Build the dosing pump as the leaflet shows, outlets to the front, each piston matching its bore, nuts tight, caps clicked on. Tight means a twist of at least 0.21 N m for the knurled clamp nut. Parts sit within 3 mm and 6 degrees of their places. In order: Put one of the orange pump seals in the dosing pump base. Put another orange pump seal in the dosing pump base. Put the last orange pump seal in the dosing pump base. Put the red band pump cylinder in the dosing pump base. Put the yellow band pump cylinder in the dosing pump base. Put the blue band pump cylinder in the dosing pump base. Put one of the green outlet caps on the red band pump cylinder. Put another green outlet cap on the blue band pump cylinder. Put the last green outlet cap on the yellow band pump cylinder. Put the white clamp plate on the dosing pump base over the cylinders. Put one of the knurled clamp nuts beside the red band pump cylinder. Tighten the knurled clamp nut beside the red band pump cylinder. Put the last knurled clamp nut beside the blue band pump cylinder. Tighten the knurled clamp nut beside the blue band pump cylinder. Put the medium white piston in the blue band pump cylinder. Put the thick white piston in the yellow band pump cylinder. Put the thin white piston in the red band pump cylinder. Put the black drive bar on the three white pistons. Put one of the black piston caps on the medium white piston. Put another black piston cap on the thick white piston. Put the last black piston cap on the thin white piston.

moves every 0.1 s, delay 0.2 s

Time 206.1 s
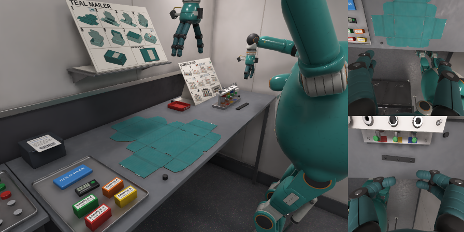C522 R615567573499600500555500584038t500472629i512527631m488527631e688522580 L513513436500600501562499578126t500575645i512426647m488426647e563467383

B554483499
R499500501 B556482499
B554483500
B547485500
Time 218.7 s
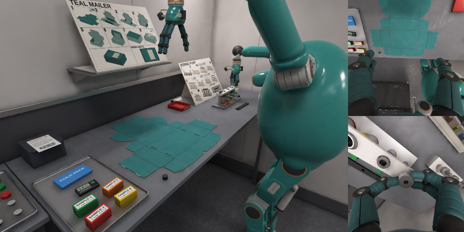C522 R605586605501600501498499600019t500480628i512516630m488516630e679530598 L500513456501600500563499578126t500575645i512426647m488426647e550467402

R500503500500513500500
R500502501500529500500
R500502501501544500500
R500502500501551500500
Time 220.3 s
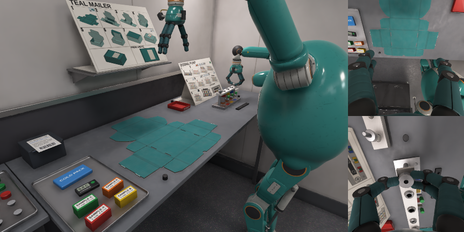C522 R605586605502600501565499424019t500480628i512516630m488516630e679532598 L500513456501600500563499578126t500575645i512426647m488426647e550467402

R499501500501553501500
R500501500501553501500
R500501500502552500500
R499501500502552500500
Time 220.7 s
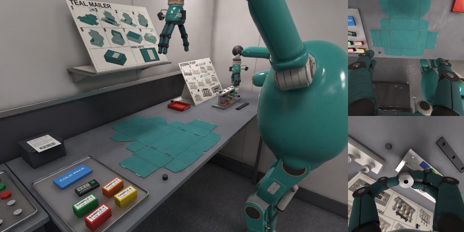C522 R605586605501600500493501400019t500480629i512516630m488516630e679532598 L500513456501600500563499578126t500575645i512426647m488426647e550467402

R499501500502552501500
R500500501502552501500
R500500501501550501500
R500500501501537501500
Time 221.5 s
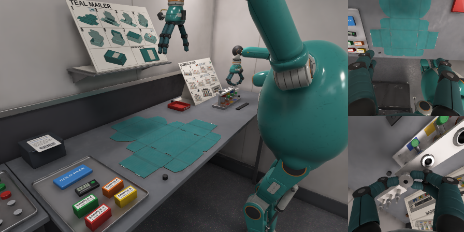C522 R605586605502600501403502475019t500480629i512516630m488516630e679533598 L500513456501600500563499578126t500575645i512426647m488426647e550467402

R500501501500501500500t500513494i500489495m500490495
Rt500504498i500496498m500496498
R500501501500499499500t500499500i500501500m500501500
R500501501499492499500t500498500i500502500m500502500
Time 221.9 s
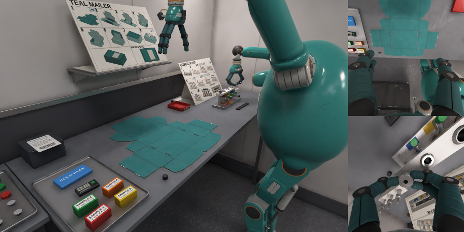C522 R605586605501600501403501477020t500479629i512516630m488516630e679533598 L500513456501600500563499578126t500575645i512426647m488426647e550467402

R500501501499473499500t500497500i500503500m500503500
R500501501499456499500t500496500i500504500m500504500
R500500500498448499500t500493500i500509500m500509500
R500500500498446499500t500496500i500509500
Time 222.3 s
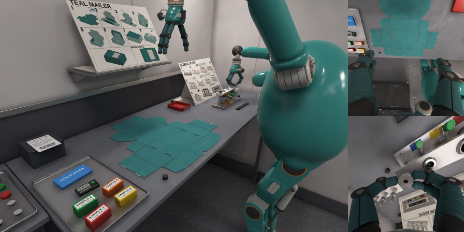C522 R605586606502600501413502451026t500476630i512519631m488519630e678533598 L500513456501600500563499578126t500575645i512426647m488426647e550467402

R500500500498445500500i500505500m500505501
R500500499498445500500t500501500
R500500499498446499500i500499500
R500500500499446499500
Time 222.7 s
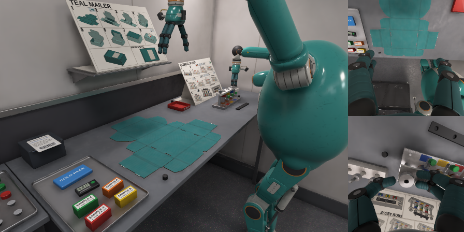C522 R605586606501600500475501403038t500472629i512527631m488526630e679532598 L500513456501600500563499578126t500575645i512426647m488426647e550467402

R500500500499445499500
R500500500498445499500
R500500500498446499500
R500501500498446499500
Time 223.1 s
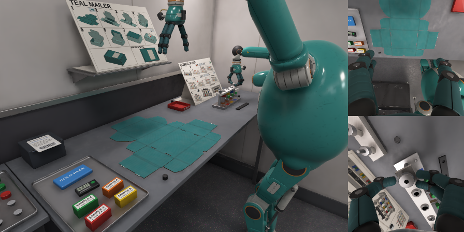C522 R605586606502600501554500416037t500473629i512526631m488526631e679532598 L500513456501600500563499578126t500575645i512426647m488426647e550467402

R500500500499446499500
R500500500498446499500
R500500500498445499500
R500500500498445499500
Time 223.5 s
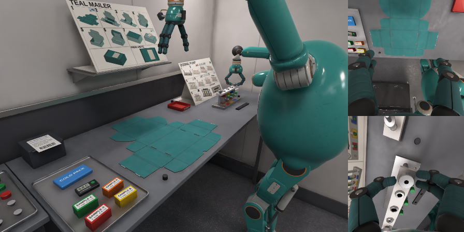C522 R605586606502600501598498481037t500473629i512526631m488526631e679531598 L500513456501600500563499578126t500575645i512426647m488426647e550467402

R500500500499446500500
R500500500498446500500
R500500500498446499500
R500500500499446499500
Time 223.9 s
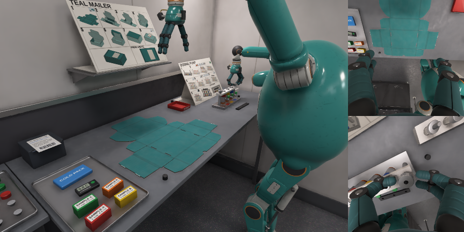C522 R605586606502600501587498550037t500473629i512526631m488526631e679531598 L500513456501600500563499578126t500575645i512426647m488426647e550467402

R500500500499445499500
R500500500498445499500
R500500500498446499500
R500500500498446499500
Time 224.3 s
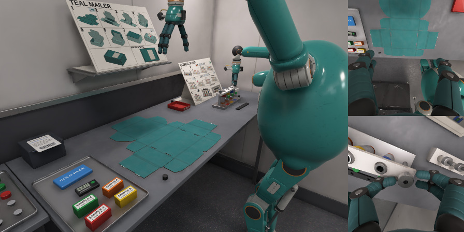C522 R605586606502600501513499599037t500473629i512526631m488526631e679531598 L500513456501600500563499578126t500575645i512426647m488426647e550467402

R500500500498446499500
R500500500498446499500
R500500500498445499500
R500500500498448499500t500504500i500496500m500496500
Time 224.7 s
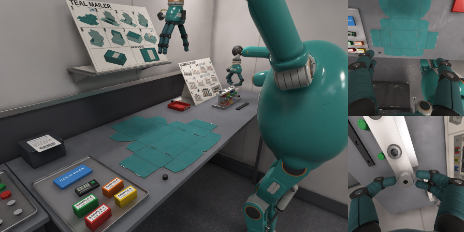C522 R605586606502600501437501578037t500473629i512526631m488526631e679530598 L500513456501600500563499578126t500575645i512426647m488426647e550467402

R500500500499465500500t500505500i500495500m500495500
R500500500500483500500i500495500m500495500
R500500500500494500500t500503500i500495500m500495500
Rt500502500i500495500m500495500
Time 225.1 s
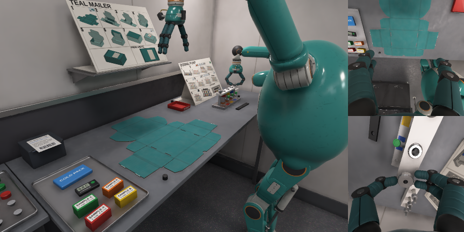C522 R605586606501600501404501527030t500476630i512523631m488523631e679530598 L500513456501600500563499578126t500575645i512426647m488426647e550467402

Rt500497500i500495500m500495500
Ri500495500m500495500
R500501501500501500500i500500499m500498500
R501501500500505500500t500508497i500496498m500495498
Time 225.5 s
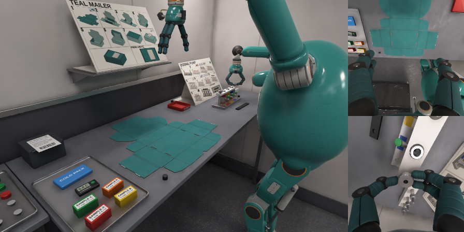C522 R605586605501600501403501524025t500476630i512518631m488518631e679530598 L500513456501600500563499578126t500575645i512426647m488426647e550467402

R501500500500512500500t500515493i500491495m500491494
R501500500501528500500t500519490i500487493m500487492
R500500500502545501500t500516491i500487493m500487492
R500499500502552501500t500517492i500486494m500485493
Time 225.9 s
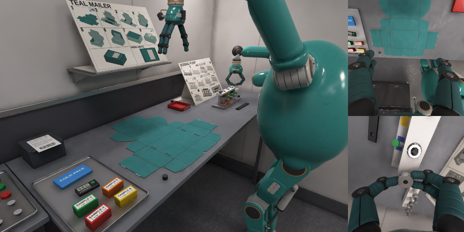C522 R605586606502600500407502537020t500479629i512516630m488516630e679530598 L500513456501600500563499578126t500575645i512426647m488426647e550467402

R500499500501553501500t500516492i500486494e500497500
R500499500501554501500
R500500501502554501500i500486493
R500500500502553501500
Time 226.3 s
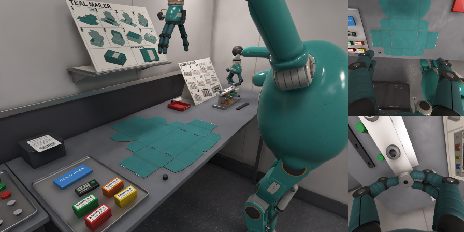C522 R605586605502600500459500591019t500480629i512516630m488516630e679530598 L500513456501600500563499578126t500575645i512426647m488426647e550467402

R500500500502553501500
R500500500502554501500
R499500500502554500500
R499500501501554501500
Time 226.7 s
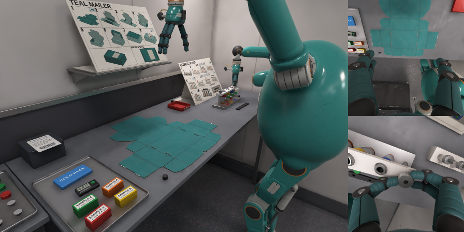C522 R605586605501600501537499593019t500480629i512516630m488516631e679530598 L500513456501600500563499578126t500575645i512426647m488426647e550467402

R499500501502553501500
R500500501502553501500
R500500501502554501500
R500500501502554501500
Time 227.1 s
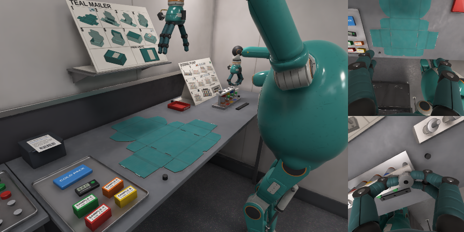C522 R605586605502600501592498538019t500480628i512516630m488516631e679531598 L500513456501600500563499578126t500575645i512426647m488426647e550467402

R499500501502553501500
R499500501501553501500
R500500501501554501500
R500500501501554500500e499498500
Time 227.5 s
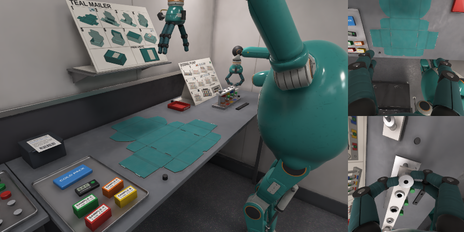C522 R605586605501600501592499461019t500480629i512516630m488516631e679532598 L500513456501600500563499578126t500575645i512426647m488426647e550467402

R500500501502554500500
R500500501502554501500i500485492
R500500501502553501500
R500500501501553501500
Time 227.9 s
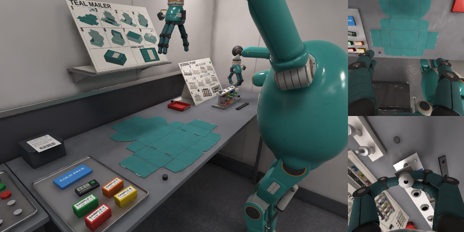C522 R605586605502600501535500406019t500480629i512516630m488516631e679531598 L500513456501600500563499578126t500575645i512426647m488426647e550466402

R500500501501554501500
R500500501502554501500
R500500501502554500500
R500500501502554500500
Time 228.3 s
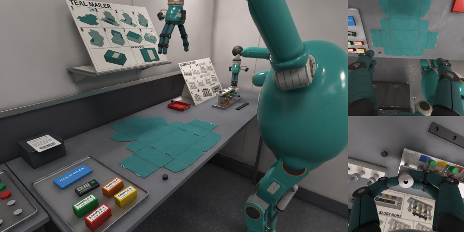C522 R605586605501600500458501409019t500480629i512516630m488516630e679532598 L500513456501600500563499578126t500575645i512426647m488426647e550466402

R500500501502551501500
R500500501501537501500
R500500501500521500500
R500500500500509500500
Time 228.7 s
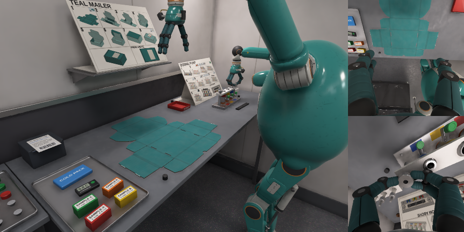C522 R605586605501600501407502463019t500479629i512516630m488515630e679533598 L500513456501600500563499578126t500575645i512426647m488426647e550466402

R500500500500503500500
Rt500515492i500486492m500487493
Rt500511494i500489494m500490495
Rt500509496i500492496m500492497
